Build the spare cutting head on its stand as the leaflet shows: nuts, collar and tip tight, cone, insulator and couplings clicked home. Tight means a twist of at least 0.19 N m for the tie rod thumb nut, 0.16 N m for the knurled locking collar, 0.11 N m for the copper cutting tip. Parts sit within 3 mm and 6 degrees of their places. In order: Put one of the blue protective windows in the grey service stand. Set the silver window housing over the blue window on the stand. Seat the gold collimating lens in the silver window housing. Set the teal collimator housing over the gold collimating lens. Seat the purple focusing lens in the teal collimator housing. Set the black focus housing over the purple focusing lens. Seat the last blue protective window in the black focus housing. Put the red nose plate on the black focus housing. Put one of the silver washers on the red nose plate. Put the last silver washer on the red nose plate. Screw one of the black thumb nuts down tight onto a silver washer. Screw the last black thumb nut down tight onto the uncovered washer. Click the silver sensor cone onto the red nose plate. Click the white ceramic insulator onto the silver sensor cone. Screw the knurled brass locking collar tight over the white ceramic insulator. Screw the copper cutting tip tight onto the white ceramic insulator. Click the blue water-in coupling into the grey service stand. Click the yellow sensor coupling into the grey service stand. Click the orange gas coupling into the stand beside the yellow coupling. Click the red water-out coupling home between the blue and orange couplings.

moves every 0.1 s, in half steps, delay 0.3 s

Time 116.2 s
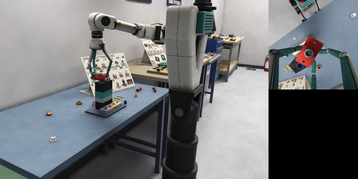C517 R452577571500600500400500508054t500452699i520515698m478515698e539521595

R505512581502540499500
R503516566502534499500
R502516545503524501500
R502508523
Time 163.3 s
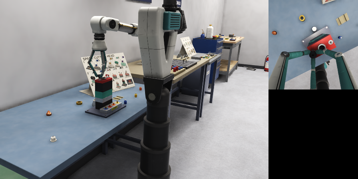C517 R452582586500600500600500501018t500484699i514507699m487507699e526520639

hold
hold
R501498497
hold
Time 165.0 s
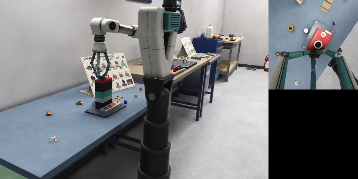C517 R452583586500600500580500440017t500484698i513507699m488508699e526523638

R498498496500644500500
R499498498500642500500
R499498498500642500500
R499498498500642500500
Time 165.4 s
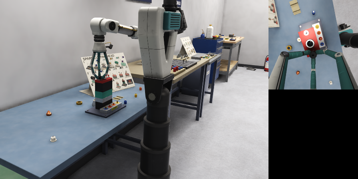C517 R452583586500600500512500401017t500484698i513507699m488508699e526524638

R499498498500644500500
R499498498500644500500
R499498498500644500500m529477484e507504501
R499498498500644500500
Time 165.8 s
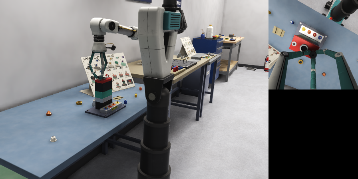C517 R451583586500600500438500422017t500484698i513507699m488508699e525526637

R499498498500642500500
R500498500500642500500
R502498499500642500500
R502498499500644500500e508492503
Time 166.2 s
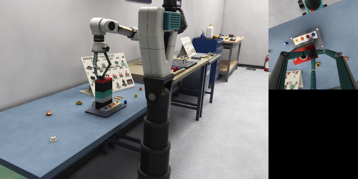C517 R451584586500600500401500490017t500484698i513507699m488507699e525528637

R501498497500644500500e509482507
R501498497500644500500
R501498497500644500500
R501498497500642500500
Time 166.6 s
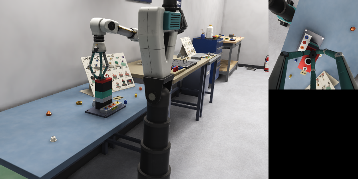C517 R451584586500600500423500564017t500484698i513507699m488507699e525529637

R501498497500642500500
R501498497500620500500t500514495i484490493m515488493
R501498497500578500500t500499500i500500501m501500500
R501498497503514501500i501500500m499500500e506494504
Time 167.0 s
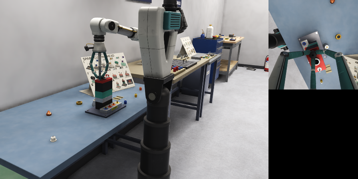C517 R452584587500600500492500600017t500484698i513507699m487507699e526528637

R501498497503446501500t500499500i501501500m499501500
R501498497502394499500t500499500i501501500m499501500
R501498497500366500500t500498500i502501500m498501500
R501496497500356500500t500493500i507504500m494504500
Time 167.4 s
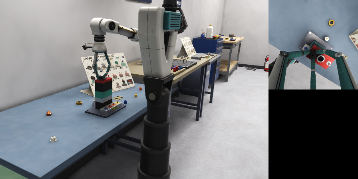C517 R452584587500600500540500591021t500482699i514508700m486508699e526529637

R501496497500354500500t500492501
R500496496500352500500t500495501
R500496496502352499500t500500501
R500496496502352499500t500502500e504484505
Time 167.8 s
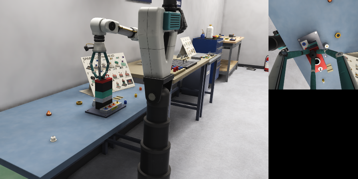C517 R452584587500600500477500597027t500479699i517510700m483509699e526527637

R501498497500352500500
R501498497500352500500
R501496497500352500500
R501496497502352499500
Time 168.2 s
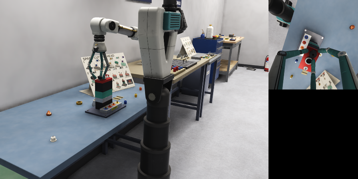C517 R452583587500600500413499550037t500475700i522512700m479512699e526526638

R500496496502352499500
R500498496502352499500
R500498496500352500500e503486503
R501496497500352500500
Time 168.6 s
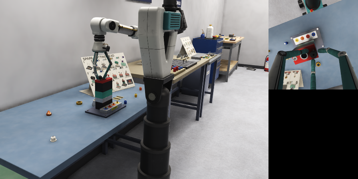C517 R452583587500600500405499470037t500475700i522512700m479512699e526524638

R501496497500352500500
R501496497502352499500
R501496497502352499500
R500496496500352500500
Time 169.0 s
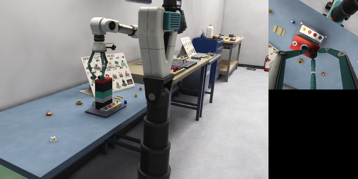C517 R452583586500600500457500410037t500475700i522512700m479512699e526522638

R500498496500352500500
R501498497500352500500e509486505
R501498497500352500500
R501496497500352500500
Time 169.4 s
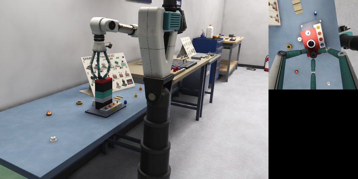C517 R452583586500600500537500407037t500475700i522512700m479512699e526521638

R500496496501352502500
R501496497501352502500t500505500i495497500m504498500
R501496497501352502500
R501498497500376500500t500505500m504498500
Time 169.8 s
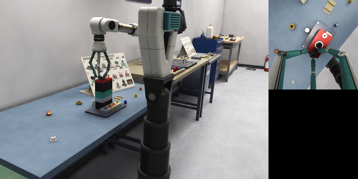C517 R452583586500600500594500465037t500475700i522512700m479512699e526519639

R500498496500420500500t500505500i495497500m504497500
Rt500505500i495497500m504497500
Rt500505500m504497500
Rt500501499i498499499m501499499
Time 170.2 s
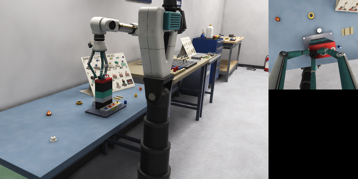C517 R452582586500600500591500542027t500480700i517510700m483510699e526519639

R501498497t500511496i486492494m514493495
Rt500521492i474484488m526486488
Rt500527489i465480482m534481483
R501496497502506499500t500523491i470483486m530483486
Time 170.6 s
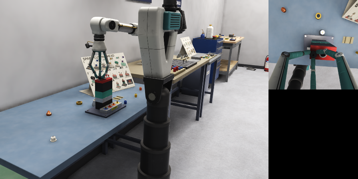C517 R451583586500600500582500557021t500483699i515509700m485508700e526519639

R503496497502542499500t500517494i477487490m524486490
R503496497500584500500t500520493i474486488m528484488e504498500
R503496497500616500500t500517494i476488490m524486490
R501496497500630500500
R501496497500636500500i475489490m523485490
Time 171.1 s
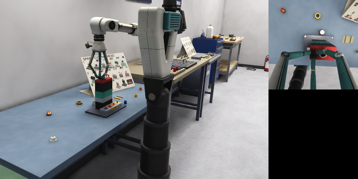C517 R451583586500600500585500552017t500486698i513506699m486508699e525519639

R501496497500638500500
R501496497500638500500
R500496496500638500500e504504500
R500496496500638500500i475490489m523484489
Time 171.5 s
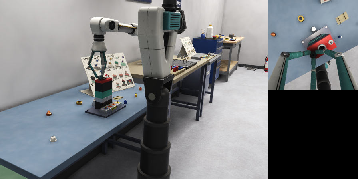C517 R452583586500600500599500488018t500485698i514506699m487509699e526519639

R500496496500638500500
R500496496500638500500
R500496496500638500500t500520493i471488487m526483487
R498496496500638500500t500522491i468486485m530481485e504504500
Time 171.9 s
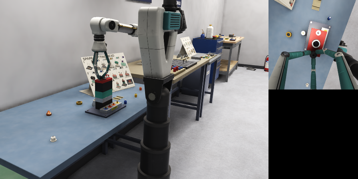C517 R452583586500600500563500422018t500486698i514507699m486509699e526520639

R498496496500638500500t500525490i465484483m533479483
R498496496500638500500
R498496496500638500500
R498496496500638500500
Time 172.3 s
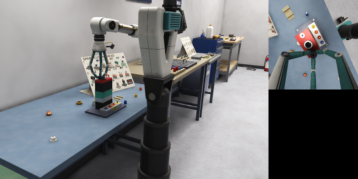C517 R452583586500600500491500400017t500486698i513507699m486508699e526522638

R498496496500638500500
R497496497500640500500e504504500
R497496499502640499500
R497496499502638499500i464485483
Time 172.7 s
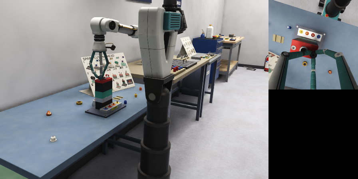C517 R452583586500600499424500435017t500486698i513507699m486508699e526523638

R499496498500638500500
R499496498501638502500
R500496500501638502500
R500496500500638500500e506504499
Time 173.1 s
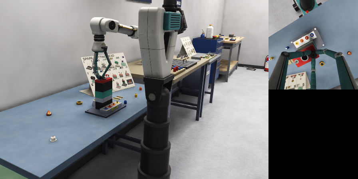C517 R452583586500600500400500506017t500486698i513507699m486508699e525524638

R500496500500638500500
R500496500500640500500
R500496500500640500500
R502496499500640500500
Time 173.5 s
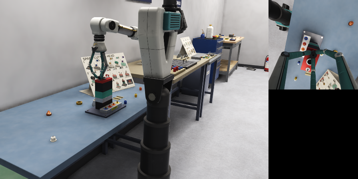C517 R452583586500600500432500574017t500486698i513507699m486508699e525526637

R502496499500632500500t500518493i473489488m526484488
R502496499500596500500t500506498i491496497m509494497
R502496499500548500500t500499500i501500500m500501500
R503496497502476499500t500499500i501501500m499501500e506492504
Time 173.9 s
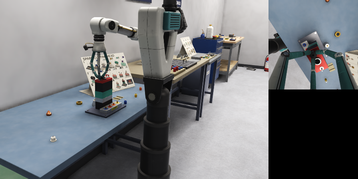C517 R451583586500600500503500600017t500486698i512507699m486508699e525528637

R501498497502416499500t500499500i501501500m498501500
R501498497502376499500t500499500i501502500m498501500
R501498497500360500500t500495500i506503500m495503500
R501498497500354500500t500492500i507504500m495503500
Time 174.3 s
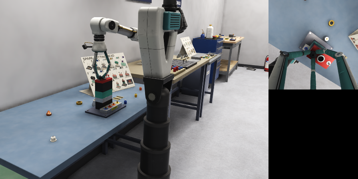C517 R451583586500600500538500593021t500483699i515507700m484509699e526528637

R501498497500354500500t500494500
R500498496500352500500e507486506
R500498496500352500500
R500498496500352500500t500500501
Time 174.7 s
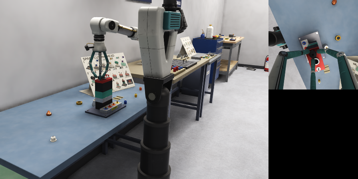C517 R452583586500600500467500595032t500478699i519511700m480511699e526527637

R501498497500352500500
R501496497502352499500
R501496497502352499500
R500498496502352499500
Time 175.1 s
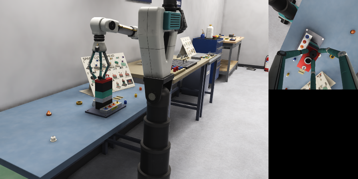C517 R452583586500600500409500540037t500475699i522512700m478512700e526525638

R500498496500352500500e506486504
R501498497500352500500
R501496497500352500500
R501498497500352500500
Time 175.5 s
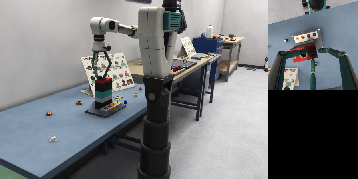C517 R452583586500600500408500460037t500475700i522512700m478512700e525524638

R501498497500352500500
R501498497500352500500
R501498497502352499500
R501498497503352501500e506488504
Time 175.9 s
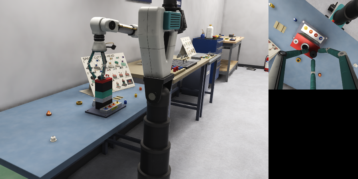C517 R452583586500600500467500406037t500475700i522512700m478512700e526522638

R501498497501352502500
R501498497500352500500
R501498497500352500500
R500496496500352500500
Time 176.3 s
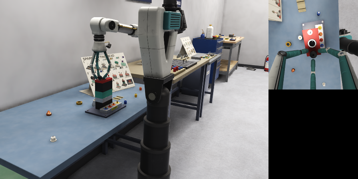C517 R452583586500600500547500412037t500475700i522512700m478512700e525521638

R500496496500352500500t500504500i497499500m503499500
R501498497500350500500t500506500i496498500m505498500
R501498497500358500500t500506500i496498500e506486504
R501498497501398502500t500506500i496497500m504497500
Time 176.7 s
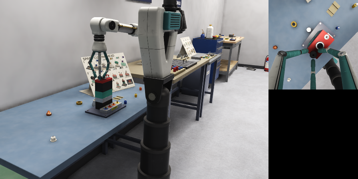C517 R452583586500600500597500475037t500475700i522512700m478512700e526520639

R501498497501442502500t500506500i496497500m504497500
Rt500506500i496497500m504497500
Rt500500499i496498500m505498500
R501498497t500500499i499500500m501500500
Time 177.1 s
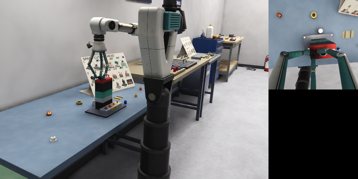C517 R452583586500600500587500549026t500482700i517510699m483510700e526518639

Rt500513496i488493496m513493495
Rt500524492i476486489m525486489
Rt500531487i466481482m535480482
R501498497502524499500t500529488i466480482
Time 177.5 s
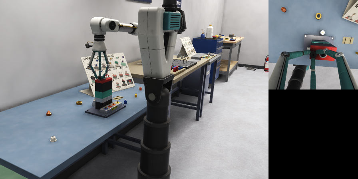C517 R452583586499600500582501558022t500482700i515508700m485508700e526518639

R502498499500564500500
R502496499500602500500m534482483
R502496499500626500500
R502496499500634500500
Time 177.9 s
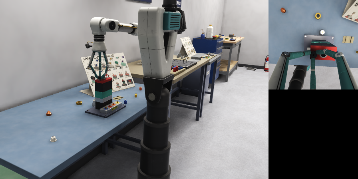C517 R451583586500600500588500548017t500486699i513508699m486507699e526518639

R502496499500638500500
R503496497500638500500
R503496497500638500500e504504500
R503496497500638500500
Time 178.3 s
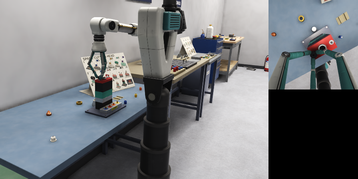C517 R451583586500600500599500488017t500486699i513508699m486507699e526519639

R503496497500638500500
R502496495500638500500
R502498495500638500500
R500496496500638500500
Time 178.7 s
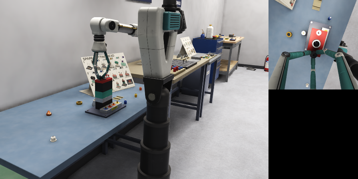C517 R451583586500600500563500422017t500486699i513508699m486507699e526520639

R500496496500638500500e504502500
R500496496500638500500t500527489i467479482m535483482
R500496496500638500500t500523491i471481485m531485485
R500496496500640500500t500519494i476484489m525488490
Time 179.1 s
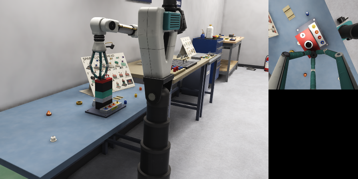C517 R452583587500600500491500400017t500486699i513508699m486507699e526522638

R500496496500640500500t500520493i473484487m525487489
R500496496501638502500t500523492i469483485m528484487
R500498496501638502500t500526490i465482483m531482485
R498496496501638502500t500527489i463484482m531478483e507504501
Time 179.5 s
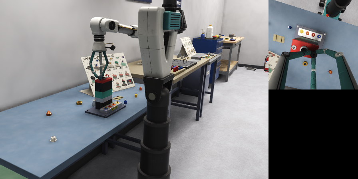C517 R452583587500600500424500435018t500486699i515507699m488508699e525523638

R498496496500638500500i462487482m528476484
R498496494500638500500i461489482m527474484
R498496496500638500500i460490482m526473484
R498496496501640502500
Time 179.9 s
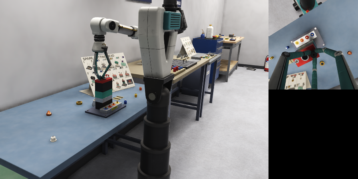C517 R452583586500600500400500506017t500486699i516502699m491511699e526525638

R499496498501640502500i461491482m527473483
R499496498501640502500e509506501
R500496500500638500500
R500496500500638500500
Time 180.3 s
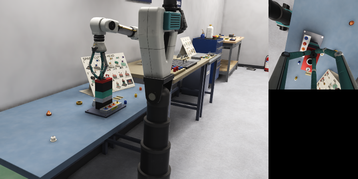C517 R452583586500600500433500574017t500486699i514504699m488510699e525526637

R503496501500638500500i466486483m534477482
R504496500500616500500t500513496i483492493m518489493
R506496499500576500500t500499500i501499500m501501500
R506496498500512500500t500499500i502500500m500501500
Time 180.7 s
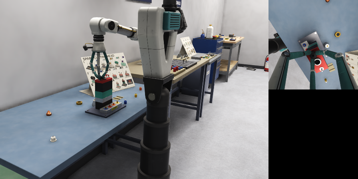C517 R451583586500600500503500600017t500486699i510508698m483506699e525527637

R506496498502446499500t500499500i501501500m499500500
R504498498502394499500t500499500i501501500m498500500e507486506
R501498497502366499500t500499500i501501500m498501500
R501498497500356500500t500492500i507503500m495504500
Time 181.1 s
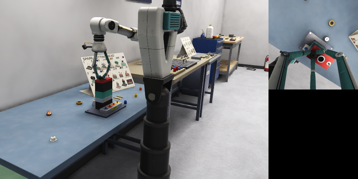C517 R451583586500600499537501593022t500483699i514508699m483508700e525529637

R501498497500354500500t500491500i507503500m496504500
R501498497500352500500t500494500
R501498497500352500500m500501500
R501498497500352500500t500501500
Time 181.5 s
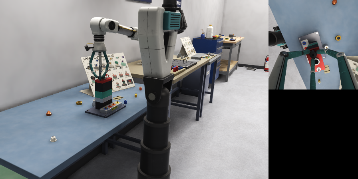C517 R452583586500600500467500595031t500478700i518511699m480510700e525527637

R501498497500352500500e507484506
R500498496500352500500
R500496496500352500500
R500498496502352499500
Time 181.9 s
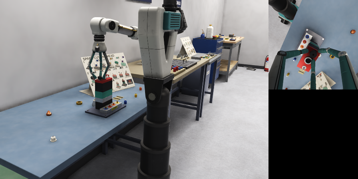C517 R452583586500600500409500540037t500475700i521512699m478512700e526526638

R499498498500352500500
R499498498500352500500
R501498497500352500500
R501498497500352500500e509486505
